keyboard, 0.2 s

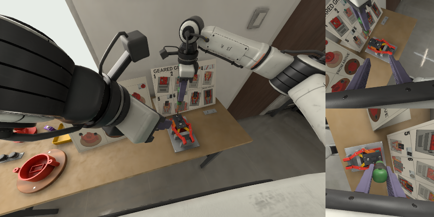R 86 347 387, 0 100 0, 7 0 100, 33. L -10 253 185, 38 81 45, 76 0 -65, 52. Base. Head -10 49. Camera 569, 0 75 66, 100 0 0

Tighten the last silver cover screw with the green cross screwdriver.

R> x32
